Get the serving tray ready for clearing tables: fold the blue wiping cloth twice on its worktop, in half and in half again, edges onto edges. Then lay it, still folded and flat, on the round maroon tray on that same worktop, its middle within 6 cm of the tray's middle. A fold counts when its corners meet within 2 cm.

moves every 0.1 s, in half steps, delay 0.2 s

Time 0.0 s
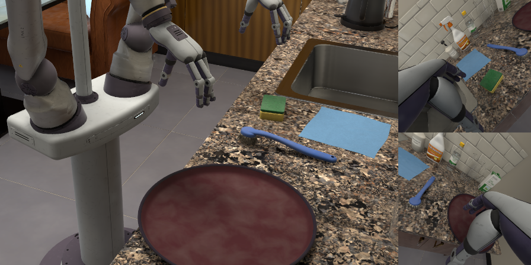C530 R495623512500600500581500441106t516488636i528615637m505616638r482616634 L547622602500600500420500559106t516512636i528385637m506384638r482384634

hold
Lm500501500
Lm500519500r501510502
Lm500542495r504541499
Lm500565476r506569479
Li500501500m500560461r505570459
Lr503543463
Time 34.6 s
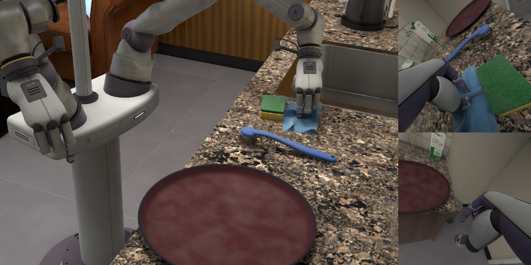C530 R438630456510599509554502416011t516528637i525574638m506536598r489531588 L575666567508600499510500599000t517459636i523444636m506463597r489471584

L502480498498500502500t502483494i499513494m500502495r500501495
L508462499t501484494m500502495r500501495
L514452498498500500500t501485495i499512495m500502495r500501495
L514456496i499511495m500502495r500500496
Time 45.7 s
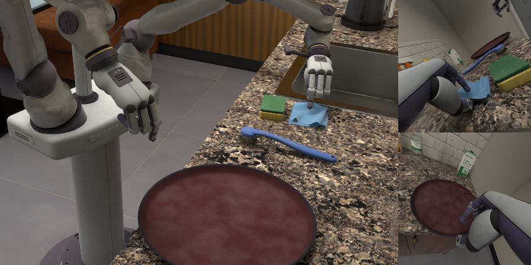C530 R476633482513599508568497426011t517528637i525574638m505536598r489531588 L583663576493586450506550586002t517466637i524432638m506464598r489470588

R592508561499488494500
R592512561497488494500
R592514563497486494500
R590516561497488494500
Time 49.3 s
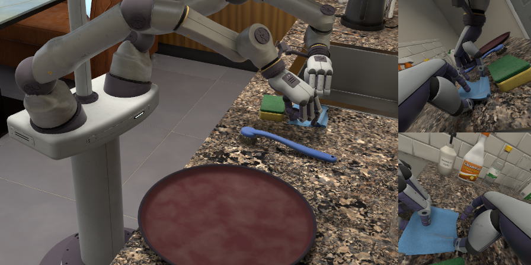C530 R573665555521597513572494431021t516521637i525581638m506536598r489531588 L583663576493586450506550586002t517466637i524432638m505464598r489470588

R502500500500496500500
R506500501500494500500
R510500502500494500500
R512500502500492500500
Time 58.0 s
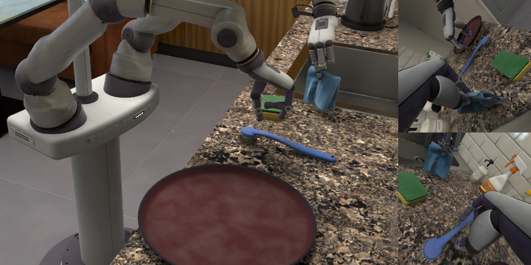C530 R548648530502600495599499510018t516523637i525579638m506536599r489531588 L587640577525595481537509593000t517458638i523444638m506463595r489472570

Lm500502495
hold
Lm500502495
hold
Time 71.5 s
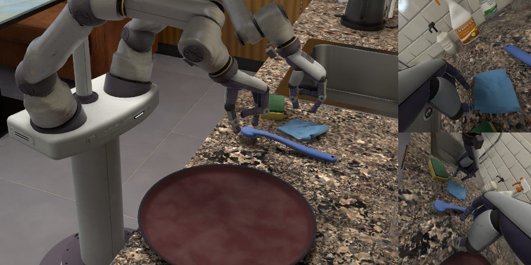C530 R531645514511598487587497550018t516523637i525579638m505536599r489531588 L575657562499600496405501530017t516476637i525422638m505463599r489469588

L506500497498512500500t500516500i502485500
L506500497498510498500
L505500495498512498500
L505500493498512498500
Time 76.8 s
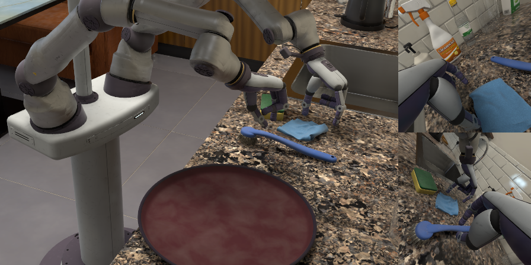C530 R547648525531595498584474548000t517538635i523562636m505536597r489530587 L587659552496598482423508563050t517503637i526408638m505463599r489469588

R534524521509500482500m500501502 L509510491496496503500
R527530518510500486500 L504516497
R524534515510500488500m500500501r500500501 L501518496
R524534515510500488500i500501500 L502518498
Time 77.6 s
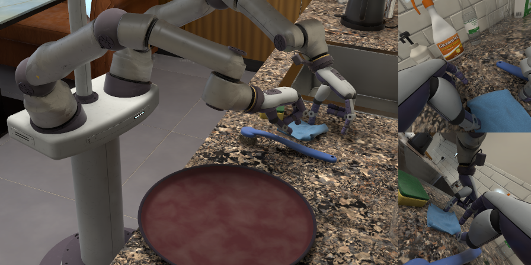C530 R563658536551585511576449541001t517534637i524568638m505536599r489531588 L591664548491596476418506557050t517503637i526408638m505463599r489469588

hold
hold
R500510502
R501520504
R503526504
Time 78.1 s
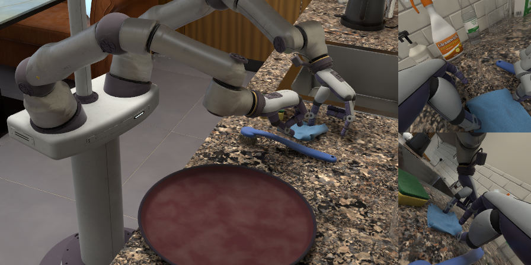C530 R564660536553584512575447540001t517534637i524568638m506536599r489531588 L591665548491597476418506557051t517503637i526408638m506463599r489469588

R502524502
R502514500
hold
Rt499498500
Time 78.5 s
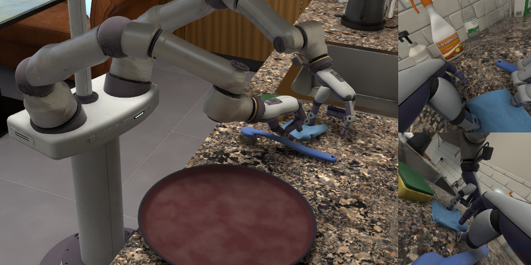C530 R565664537553584512575447540000t517535637i524568638m506536599r489531588 L591665548491597476418506557051t517503637i526408638m505463599r489469588

R500504502t499497500
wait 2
R505500503t500496501
R509498509
R510498513t500496501
R510500513
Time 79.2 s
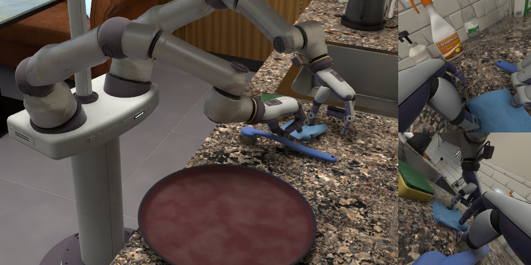C530 R565664537553584512575447540000t516535636i524568638m505536598r489531588 L591665548491597476418506557051t517503637i526408638m505463599r489469588

R510500513
R510498513
R510498513t501499500
R510498513
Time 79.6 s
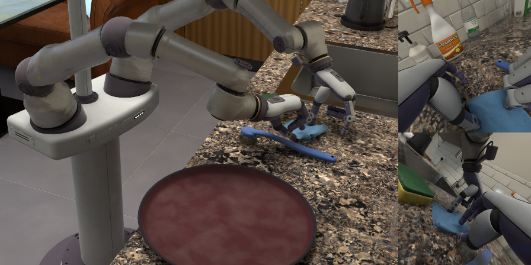C530 R567664540553584512575447540003t516533637i524568638m505536598r489531588 L591665548491597476418506557051t517503637i526408638m505463599r489469588

R510498515t501501500
R510496513
Rt500502500
hold
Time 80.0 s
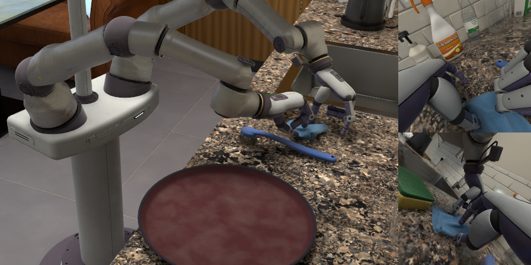C530 R569664543553584512575447540003t516532637i524568638m505536598r489531588 L591665548491597476418506557051t517503637i526408638m506463599r489469588

R500500500
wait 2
R500496500
R500492498
R497488496
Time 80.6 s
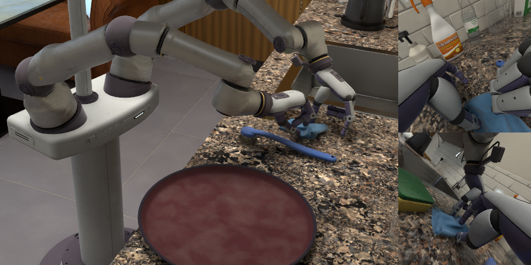C530 R570663544553584512575447540002t517534637i524568638m505536598r489531588 L591665548491597476418506557051t517503637i526408638m506463599r489469588

R497488496
R497488496
R498490498
R498490498
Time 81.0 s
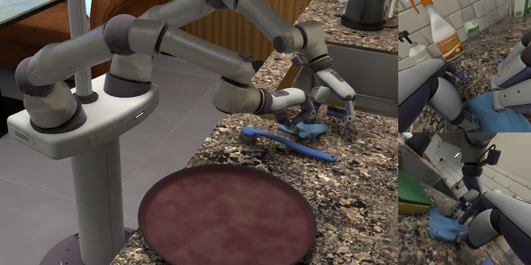C530 R570661543553584512575447540002t517534637i524568638m505536598r489531588 L591665548491597476418506557051t517503637i526408638m505463599r489469588

R500494500
R500496500
hold
hold
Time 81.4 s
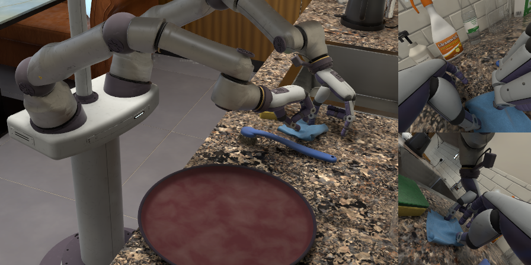C530 R569659543553584512575447540002t517534637i524568638m506536598r489531588 L591665548491597476418506557051t517503637i526408638m505463599r489469588

hold
R491502497
R481504495
R469506493
R465510493
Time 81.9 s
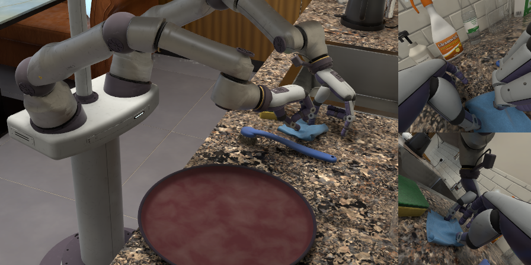C530 R569659543553584512575447540002t517534637i524568638m505536598r489531588 L591665548491597476418506557051t517503637i526408638m505463599r489469588

R473518494
R488524498
R498520502
R507510507
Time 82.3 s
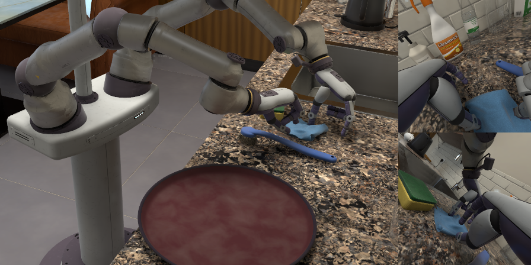C530 R562661541553584512575447540002t517534637i524568638m506536598r489531588 L591665548491597476418506557051t517503637i526408638m505463599r489469588

R509504509
R509500509
R509498507
R507494507
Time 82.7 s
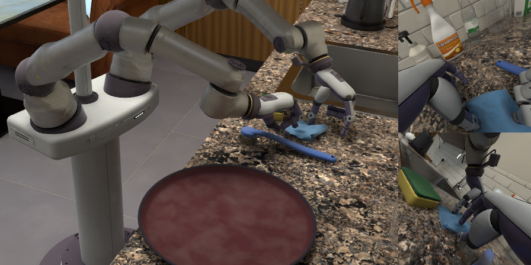C530 R563664542553584512575447540001t516534637i524568638m505536598r489531588 L591665548491597476418506557051t517503637i526408638m505463599r489469588

R505490505
R507488505
R507488505
R507488507
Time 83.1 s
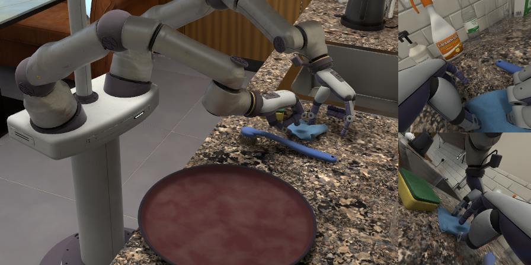C530 R564663544553584512575447540001t516534637i524568638m506536598r489531588 L591665548491597476418506557051t517503637i526408638m506463599r489469588

R507488507
R507490507
R509492507
R509494507
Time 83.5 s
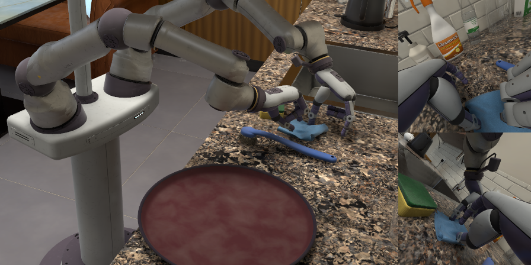C530 R566660545553584512575447540001t516534637i524568638m506536598r489531588 L591665548491597476418506557051t517503637i526408638m506463599r489469588

R505496505
hold
hold
hold
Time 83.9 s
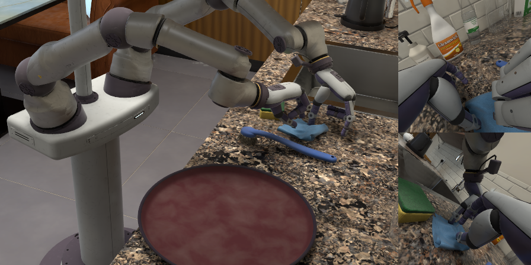C530 R568659547553584512575447540001t516534637i524568638m506536598r489531588 L591665548491597476418506557051t517503637i526408638m505463599r489469588

R500500498496498503500t500495500i500505500 L502492502
R497498494493496507500t500489500i501511500 L505480505
R495498493486494512500t500490500 L506464513
R494498489480492517500 L506452525
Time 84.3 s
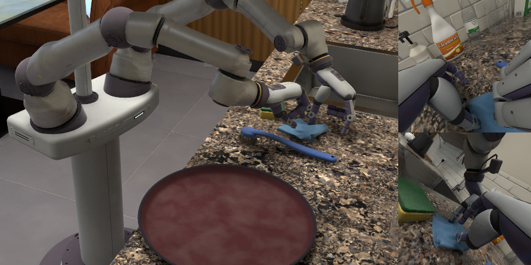C530 R567659546551585511575449542005t516532637i524570638m505536598r489531588 L591664548491597476418506557051t517503637i526408638m506463599r489469588

R499498492477490522500 L503452548504500501500
R503502495473490524500 L497460571508498501500
R504504499471492523500 L494462584510498500500
R504504497471492523500 L492464584510500500500
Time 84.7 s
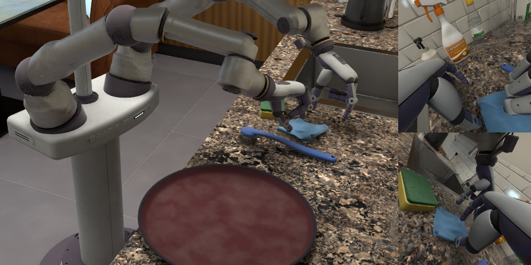C530 R566659544539592501578466553017t516524637i525579638m506536598r489531588 L592654556490597477418505557051t517503637i526408638m506463599r489469588

R506506499473492520500 L494468580510500500500
R504508501478492517500 L491468574508500501500
R502514500485496510500 L487470573506502501500
R500516500 L482474569504502501500
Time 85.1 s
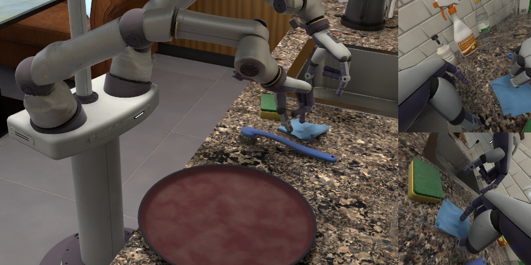C530 R567660543525596485577490563018t516523637i525579638m505536598r489531588 L590646574491598484417501556051t517503637i526408638m506463599r489469588

R500518500 L480474570504502501500
R502518498 L480474568504504501500
R500520500 L482474569504504501500
R500518500 L482476565504502499500
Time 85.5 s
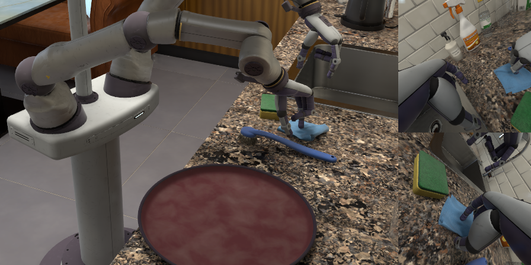C530 R567664543522596481577495564018t516523637i525579638m505536598r489531588 L586640590490599487418500558051t517503637i526408638m506463599r489469588

R500514500 L486482553504502499500
R500514500 L491486536
Ri500499500 L494494517
hold
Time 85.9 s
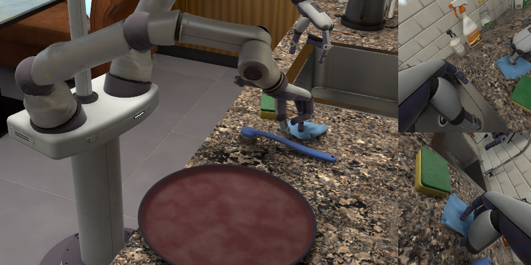C530 R567666543523595480577495564017t516524637i525579638m505536598r489531588 L583636603491599490419499559051t517503637i526408638m505463599r489469588

R500514500
hold
Rt501503500i500497500
Rt501505500i500495500
R500512500502498500500
Rt501505500i500495500
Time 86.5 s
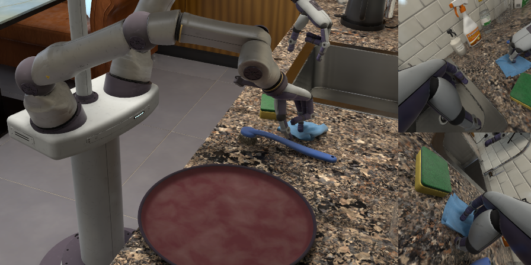C530 R567666543523595480577495564017t516524637i525578638m506536598r489531588 L582635604490599490419498559051t517503637i526408638m505463599r489469588

R500512500502500500500t501505500i499495500
Rt501505500i500495500
Rt501506500i499494500
R502512500502498500500t501507500i499494500
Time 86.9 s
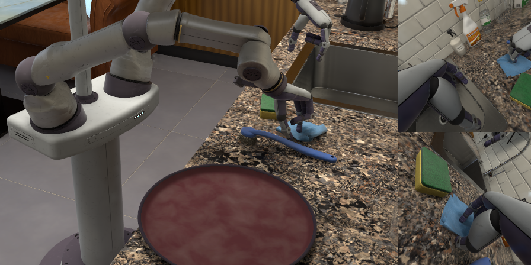C530 R567666543523595481577494564012t515526637i524573638m505536598r489531588 L582635604490599490419498559051t517503637i526408638m505463599r489469588

R502512500504498499500i499494500
Rt501506500i499493500
R500514502502500500500t501507499i499493499
Rt501507499i499493499
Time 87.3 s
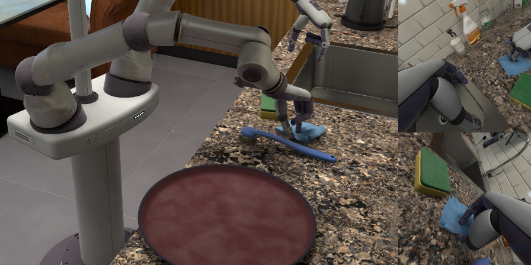C530 R567666542524596482576493564004t515530637i524566639m505536598r489531588 L582635604490599490419498559051t517503637i526408638m505463599r489469588

R498514500502500500500t502507499i499493499
Ri500499500
Rt501505500
Rt501505500
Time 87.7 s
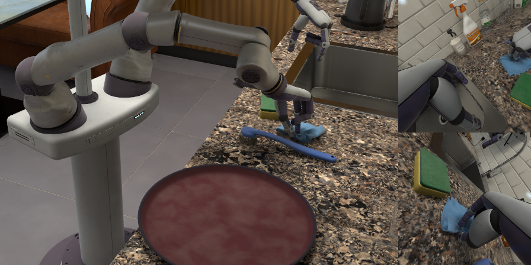C530 R567666543525595483577491564000t515536637i523561639m506537599r489531588 L582635604490599490419498559051t517503637i526408638m506463599r489469588

Rt501505500
Rt501506500
Rt501507500
Rt501507499
Rt501509499
R500512500t501509499
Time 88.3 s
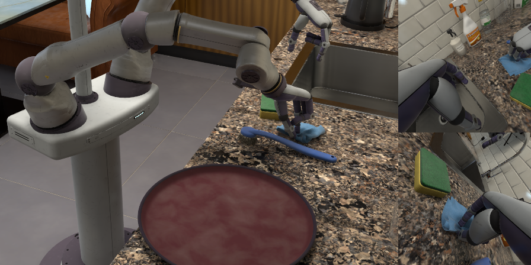C530 R567666543525595483577492564000t516539638i523562639m506538599r489531588 L582635604490599490419498559051t517503637i526408638m505463599r489469588

R500510502
R500508502t500511498
Rt501514496i499491497m500498498r500500499
R502506502t502526490i498478491m500498495r500499495
